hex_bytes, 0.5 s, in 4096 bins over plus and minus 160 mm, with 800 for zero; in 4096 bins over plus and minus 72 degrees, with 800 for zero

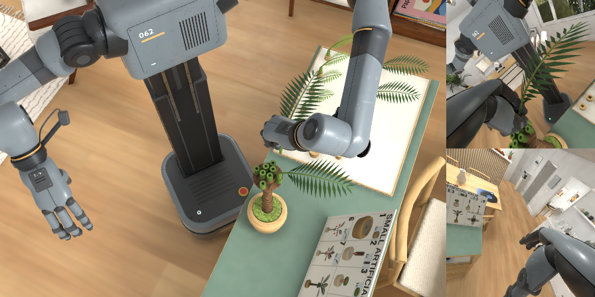R -387 860 308, 0 100 0, 43 0 -91, 96, tips 17 -13 122, 29 106 123, 6 107 125, -18 107 121. L 62 961 484, 1 100 3, 79 0 -61, 2, tips 17 -38 123, 24 -56 125, 6 -57 124, -14 -43 56. Base. Camera 1417, -7 89 44, 100 8 0

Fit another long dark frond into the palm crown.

8008008008008008000008008008008008008008008008008008008006EF7B489482B860755FFF800800800800800800800800800800800800800800800
